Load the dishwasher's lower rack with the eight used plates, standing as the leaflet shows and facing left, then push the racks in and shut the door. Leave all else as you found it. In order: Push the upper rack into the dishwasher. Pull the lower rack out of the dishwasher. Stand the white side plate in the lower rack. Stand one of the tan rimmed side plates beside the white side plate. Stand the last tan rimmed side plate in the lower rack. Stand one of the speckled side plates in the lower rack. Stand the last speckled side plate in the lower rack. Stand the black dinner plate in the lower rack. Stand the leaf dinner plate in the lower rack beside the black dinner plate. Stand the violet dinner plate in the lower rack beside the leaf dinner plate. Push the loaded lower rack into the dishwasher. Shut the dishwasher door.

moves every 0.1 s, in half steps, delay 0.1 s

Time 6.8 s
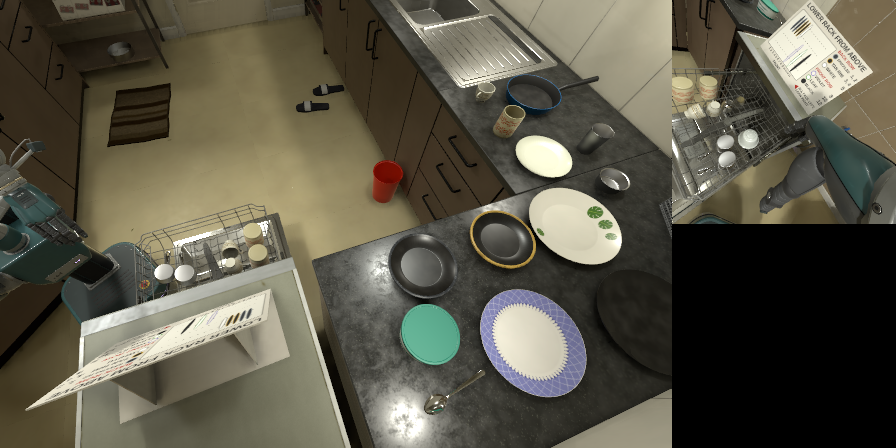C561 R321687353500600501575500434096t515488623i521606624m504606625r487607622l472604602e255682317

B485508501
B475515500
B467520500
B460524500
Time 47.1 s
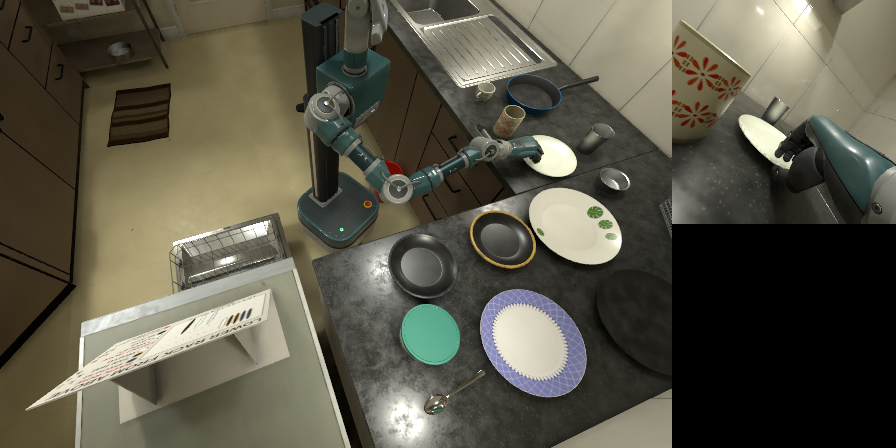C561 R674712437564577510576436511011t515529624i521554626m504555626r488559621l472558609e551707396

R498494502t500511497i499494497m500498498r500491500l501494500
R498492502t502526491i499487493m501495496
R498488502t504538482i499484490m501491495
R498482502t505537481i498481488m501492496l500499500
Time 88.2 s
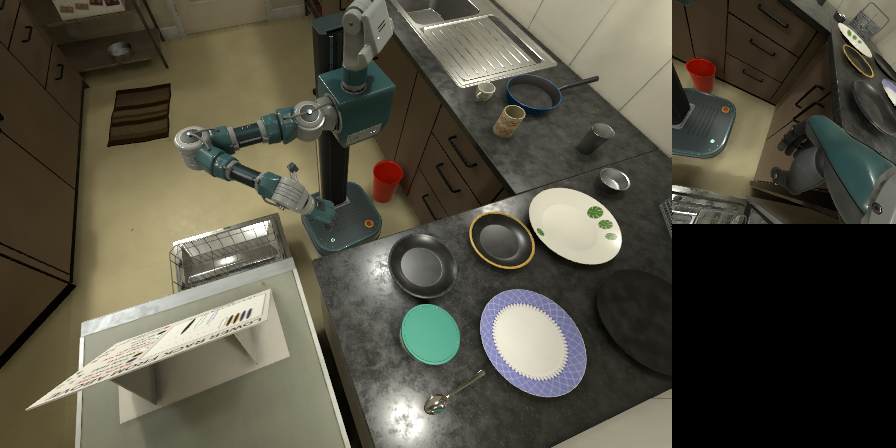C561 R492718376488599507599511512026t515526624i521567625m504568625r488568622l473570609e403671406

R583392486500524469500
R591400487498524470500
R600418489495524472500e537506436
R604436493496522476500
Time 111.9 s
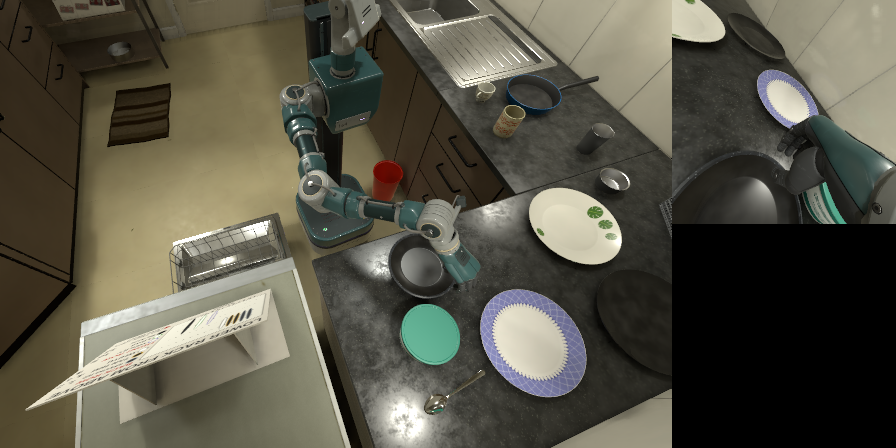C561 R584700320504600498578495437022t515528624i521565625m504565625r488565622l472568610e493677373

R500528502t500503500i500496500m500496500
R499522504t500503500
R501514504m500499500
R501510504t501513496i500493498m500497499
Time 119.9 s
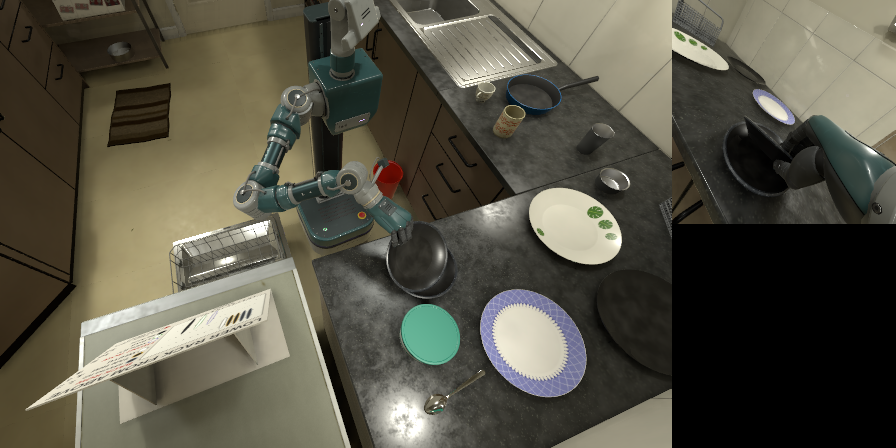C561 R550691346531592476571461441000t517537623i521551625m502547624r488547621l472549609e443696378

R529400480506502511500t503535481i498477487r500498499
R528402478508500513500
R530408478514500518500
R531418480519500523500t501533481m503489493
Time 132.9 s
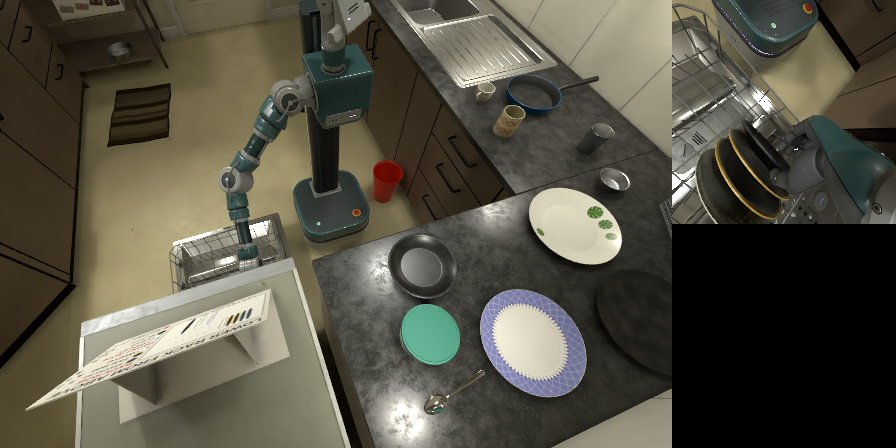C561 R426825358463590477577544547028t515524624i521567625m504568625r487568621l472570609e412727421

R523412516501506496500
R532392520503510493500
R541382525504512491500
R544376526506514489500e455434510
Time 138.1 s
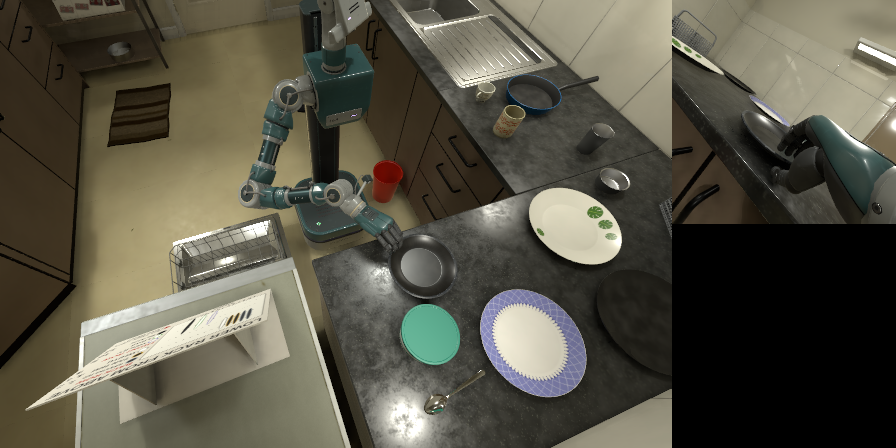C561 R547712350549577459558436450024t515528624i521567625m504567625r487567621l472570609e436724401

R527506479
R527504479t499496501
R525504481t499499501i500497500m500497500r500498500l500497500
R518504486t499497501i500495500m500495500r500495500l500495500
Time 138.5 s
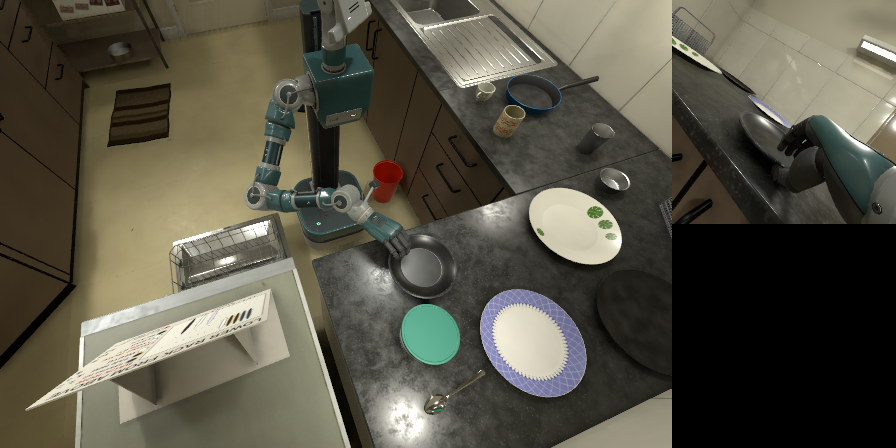C561 R552712346549577459558436450021t516530624i521567625m504567625r487567621l472570609e442724399

R511504492i500495500m500495500l500495500
R508502499i500494500m500495500r500495500l500494500
R506500501i500494500m500495500r500495500l500494500
R504500499i500494500m500495500r500495500l500494500
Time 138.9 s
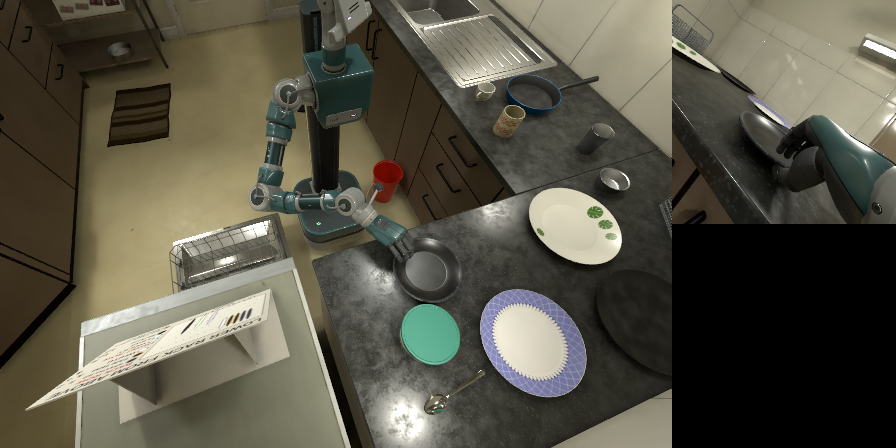C561 R555712344549577459558436450015t515531624i521561626m504561625r487563621l472564610e444723398

R504498499i500494500m500495500r500495500l500494500
Ri500494500m500495500r500495500l500494500
R502496502i500495500m500495500r500495500l500494500
R500494502t501501500i500498499m500499500r500494500l500495500
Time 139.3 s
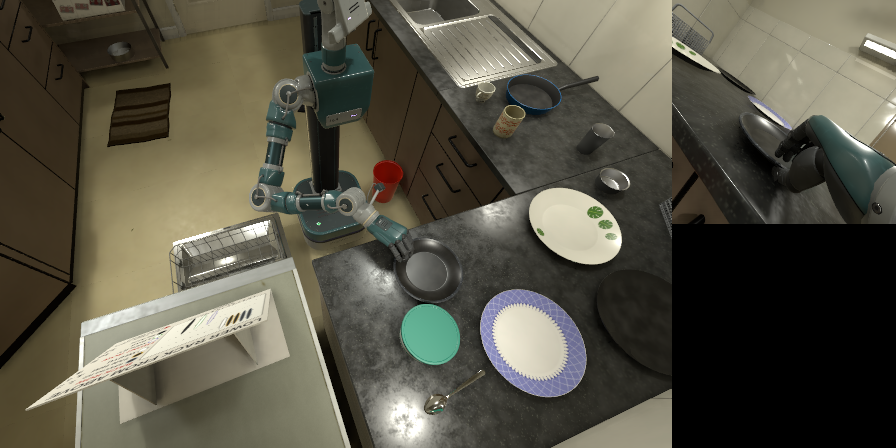C561 R555712344549577459558436450011t514529624i521554626m504555625r487556622l472557610e445723398

R500492502t501512497i500494497m500499498r500494500l500496500
R500490502t503527491i499488494m500496497
R500488502t505538482i498482491m500491495
R502482502t505536481i498481490r501493497e498486488
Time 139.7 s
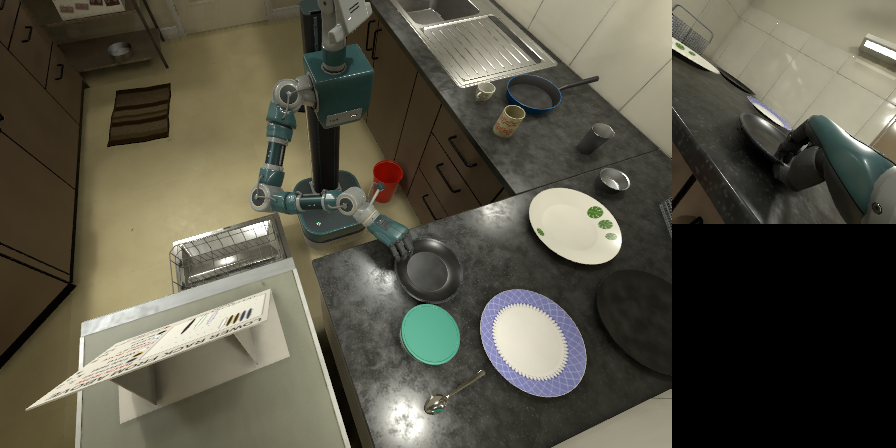C561 R556711343549577459558436450000t515535623i521549624m504551623r487551622l472551610e445722397

R502474502503500504500t505536481i498477488m501492497r502491496l500498500
R504456499513500514500
R507438495521500525500t504535481i498476487
R511420494524500530500i498476487
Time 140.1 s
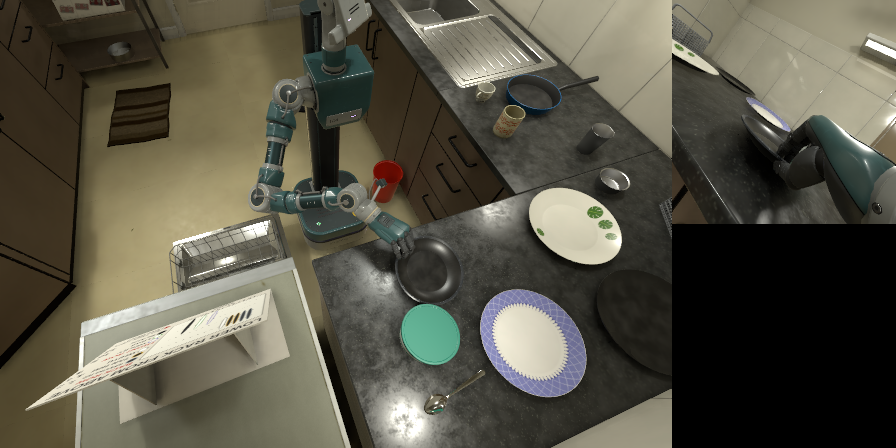C561 R556706343546580462561440448000t516537623i520549625m505548623r488549622l472550610e446717393

R511412494526500530500r501495497
R513398495521500523500
R517388491513500516500
R520386488513500516500
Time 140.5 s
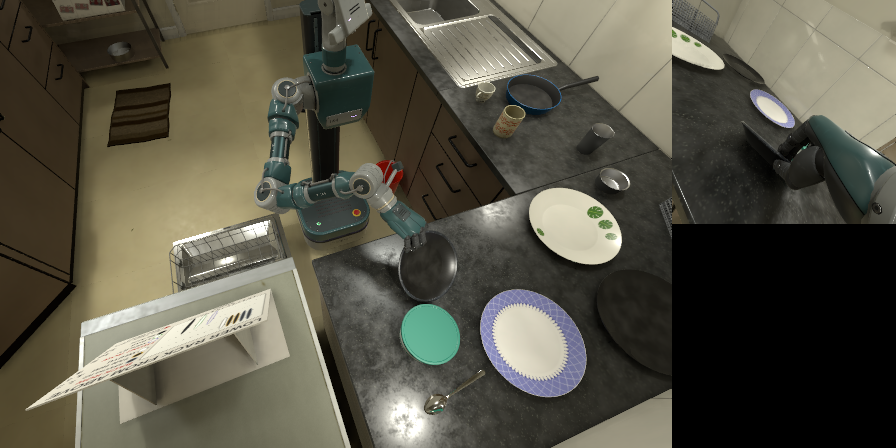C561 R557688342529593477570463440000t517538623i521550625m505548623r488548621l472549610e458696383

R520390488516500519500t502533482i497473485
R521402490519500525500
R519418492521500525500
R512452500513500516500
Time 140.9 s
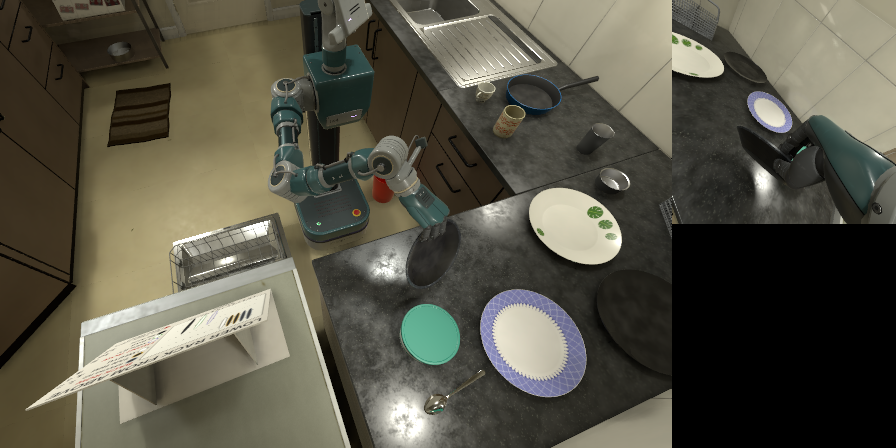C561 R561666339515598488575481436000t517538622i521551626m505548623r488548621l472549610e473673381

R504482501
hold
hold
R495498507t502532483m500493496
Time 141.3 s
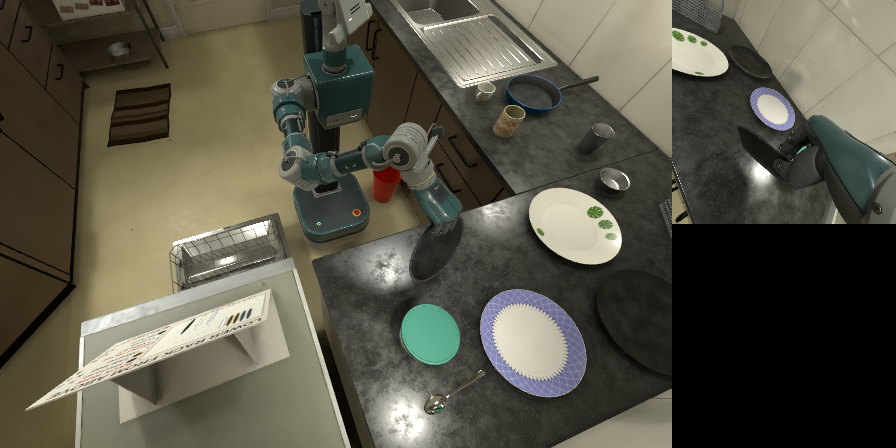C561 R562660339508600494576490436000t517538622i521551626m505548623r488548621l472549610e480664383

R486498513498498500500
R472496524498494500500
R461492532500490500500
R447490545500486500500
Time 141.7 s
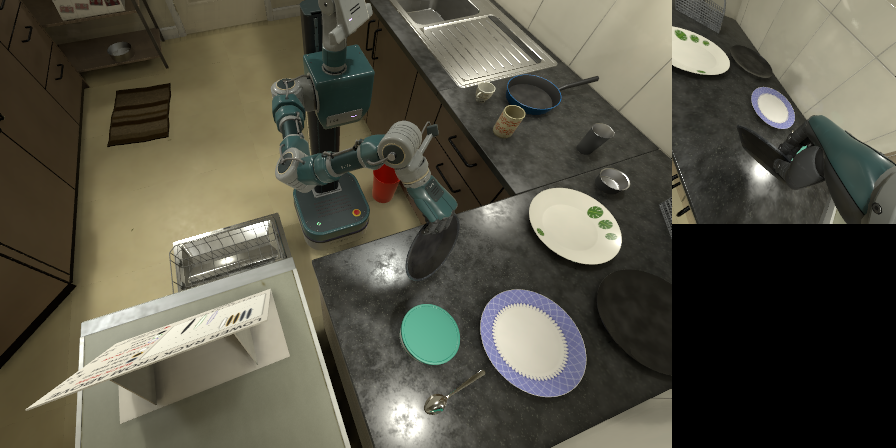C561 R559660341508599494577490437000t517538622i521551626m505548623r488548621l472549610e477666382

R435492557500482500500e438520493
R421496568500478500500e424524494
R408502574500474502500t501532483i497472484m500493495r500496498
R399512580500470502500
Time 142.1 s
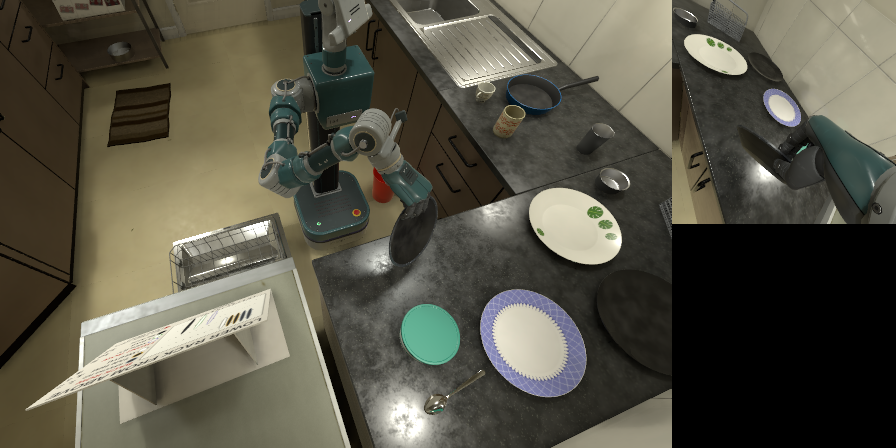C561 R545658352509599494584489447000t517538622i521551626m505548623r488548621l472549610e463670381

R395526583500470502500
R395536579503470504500e400546519
R396548575503470506500e386538532
R398560564505472507500e388544541
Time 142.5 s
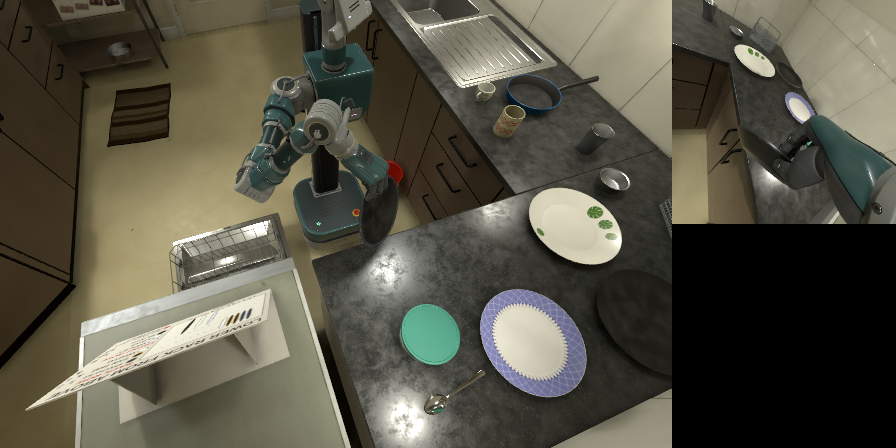C561 R523663368509599496593490466000t517538622i521550626m506548623r487548621l472549610e443680383

R402570555505472507500t500532484r501495498e395550550
R407584546506472509500
R409590537504474511500
R414592528502474512500
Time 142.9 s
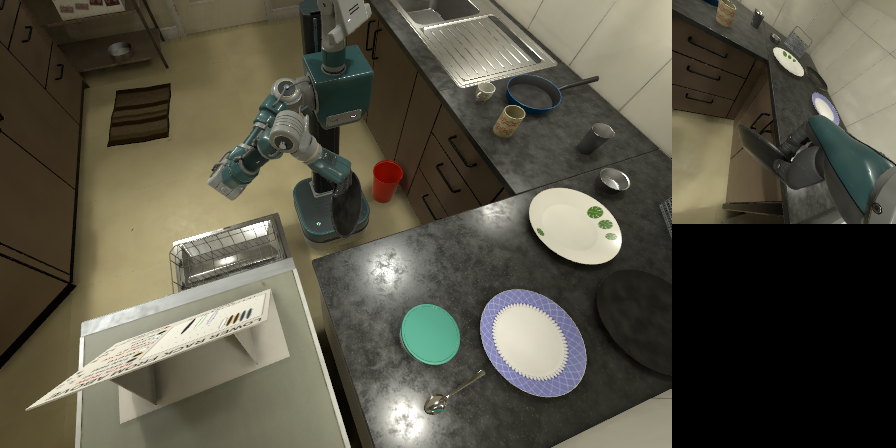C561 R501679379505600499599495485000t517538623i521550625m506548623r487548621l472549610e421690393

R419598521503476514500
R420602509503478516500
R423604500501478516500
R425604492499478516500
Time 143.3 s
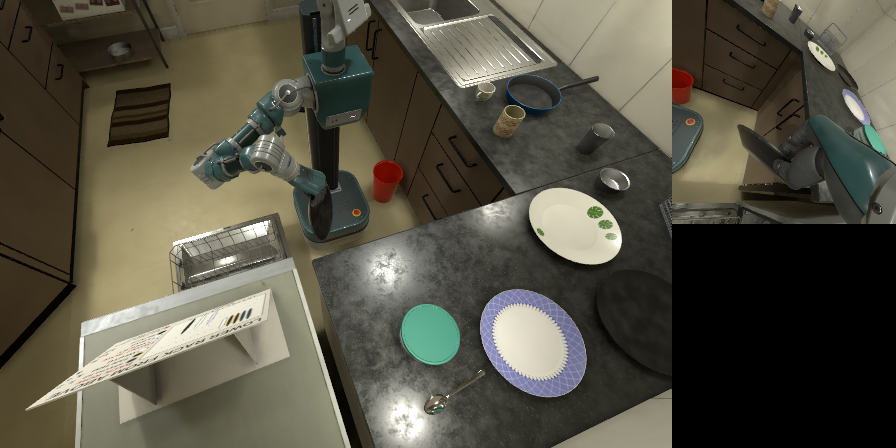C561 R483699383495600501600505502000t517538623i521550625m506548623r487547621l472549610e403697409

R428606485499480516500i497472483m499492495r502494497
R427606479497482517500
R427606479495482517500
R428606477495482517500
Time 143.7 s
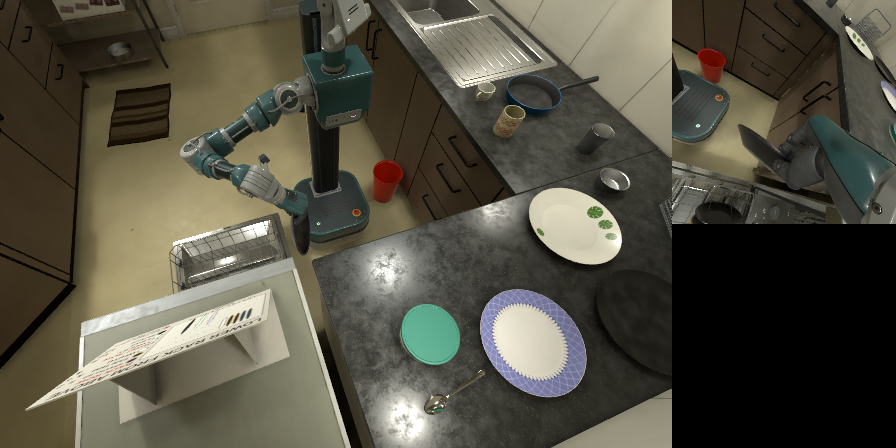C561 R466722380484599499597516517000t517538623i521550625m505548623r487547621l472549610e393695422

R432608476495482517500t499532483m501494496r501495498
R436610473493482518500
R440610471493484516500
R445610468492486514500
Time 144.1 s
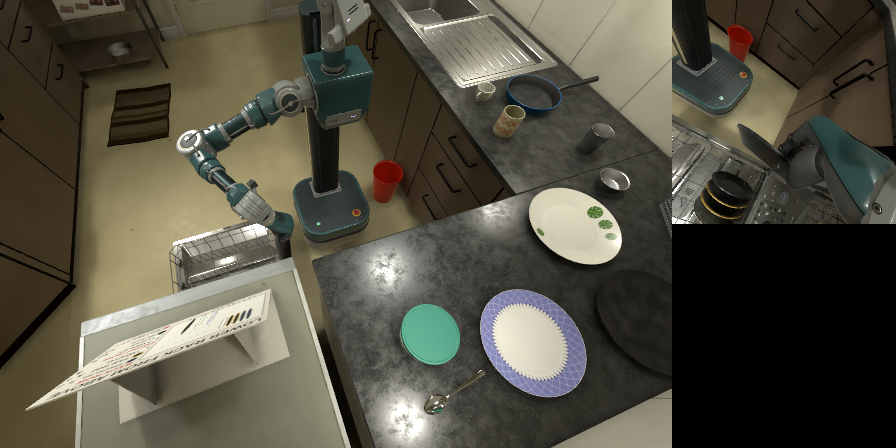C561 R451746374472596492591529529000t516537623i521550625m505548623r487548622l472549610e390695427

R451612465494486513500
R457612467494486513500t499532484m499492496r502493497
R464612472494488511500
R472600479494492509500
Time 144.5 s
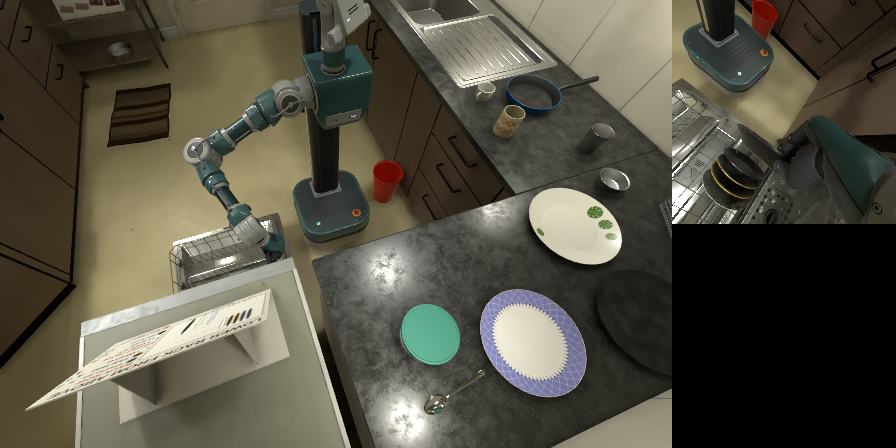C561 R440770366465592486585538537000t516537623i521550625m505548623r488548622l472549610e393704427

R480586481495494505500m501494496r501494497
R489568484496494503500
R492554487498496502500
R494534491498498502500
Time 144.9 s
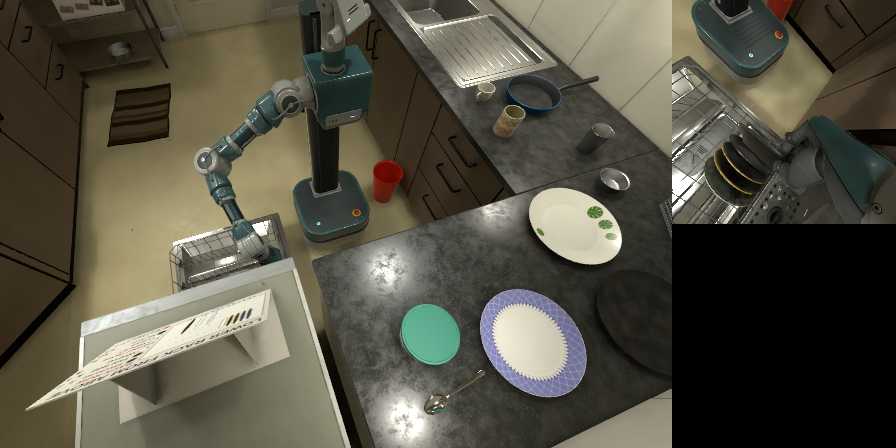C561 R434789361462590481581543540000t516537623i521549625m503547623r488547622l472549610e398713426

R497520496
hold
hold
hold
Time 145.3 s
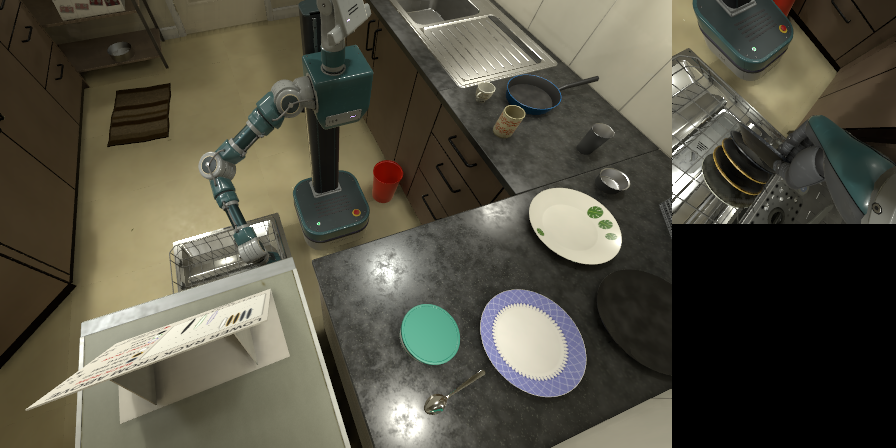C561 R433795360461590481580544541000t516537623i521549625m503547623r488547622l472549610e400716425

R502498500
R500500502
R497510505
R492520510500498502500
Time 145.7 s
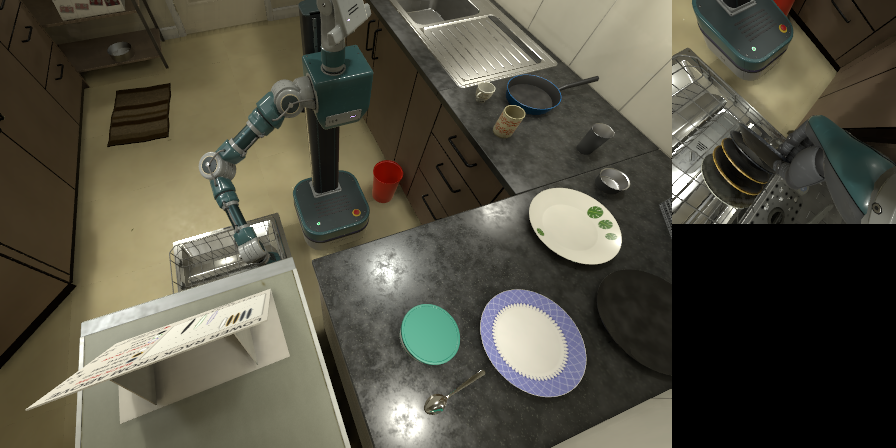C561 R433795360461590481580544541000t516537623i521549625m503547623r488547622l472549610e400716425

R492528510500496502500
R494532509t498532483i497472483
R497540505
R500546502
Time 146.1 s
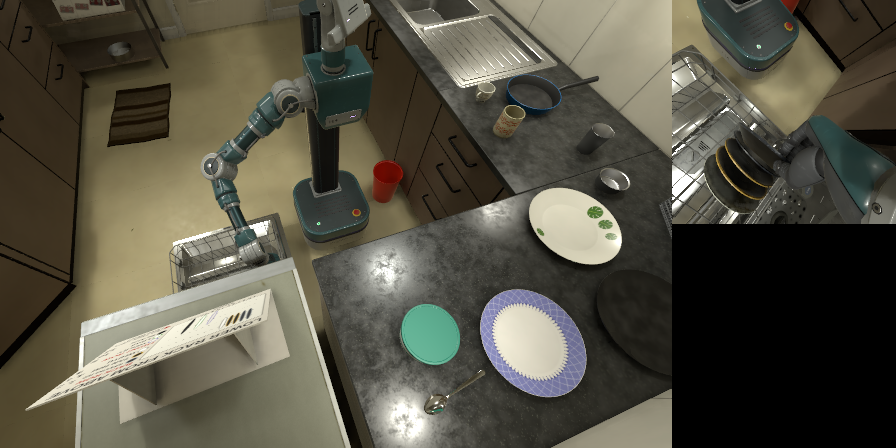C561 R431802361460590480579544542000t516537623i521549625m503547623r488547622l472549610e401718426

R502548502
R501546504
R503546506
R509548506
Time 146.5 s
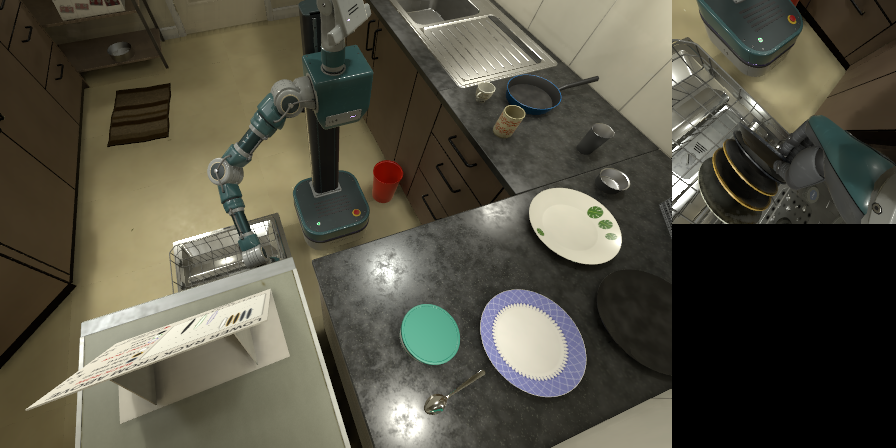C561 R431812361460590480579544542000t516537623i521549625m503547623r488547622l472549610e405723425

R514548508
R516548509
R516546507
R511542506
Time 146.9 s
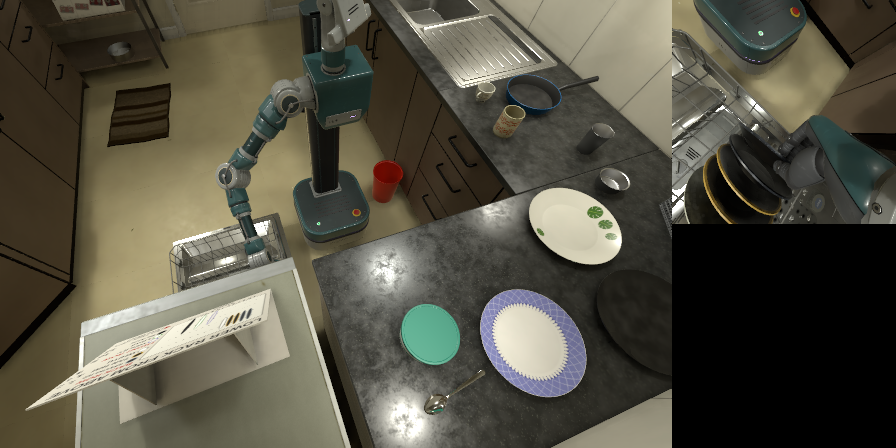C561 R434823363460590480579544542000t516537623i521549625m503547623r488547622l472549610e410729425

R505534503t498532484
R496526501
R483516495
R473516495t498525489i498479488m501496497r501496498
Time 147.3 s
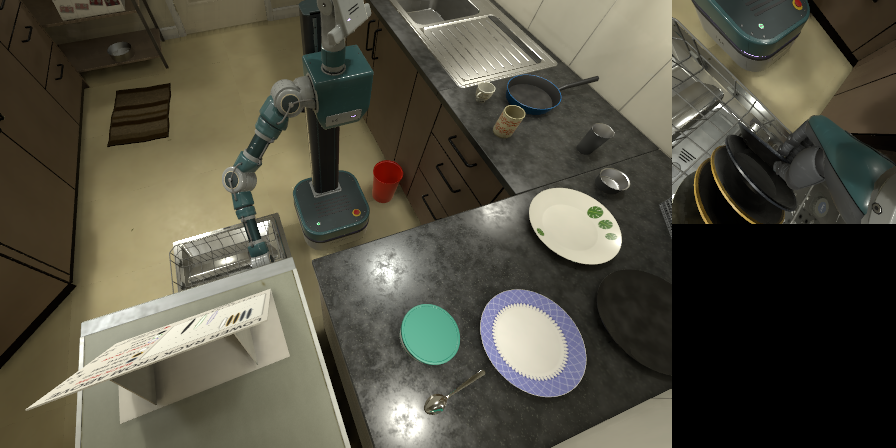C561 R434829362461590480579544542000t515536623i521548625m503547622r488547622l472549610e415733424

Rt499510497i499493497m501499499r500499499
R493508505t500501500i500502501m500501501r500501500l500501500
R504504509t501501499i500503500m499503501r500503501l500502500
R506502509t501501499i501504500m499504501r500504501l500503500
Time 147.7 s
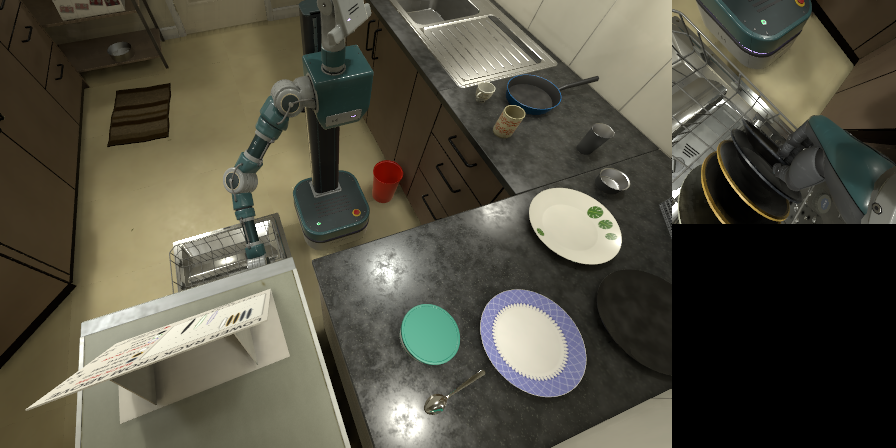C561 R431831361460590480579544542000t514533624i520549625m504546622r488546621l473550610e416733423

R507496507t501500499i500504500m499504500r500504501l500503500
R507494507t500496500i500509501m499508501r500505500l500507500
Rt500490501i500516501m500515502r499515500l500516500
Rt500490501m500513502r499517500
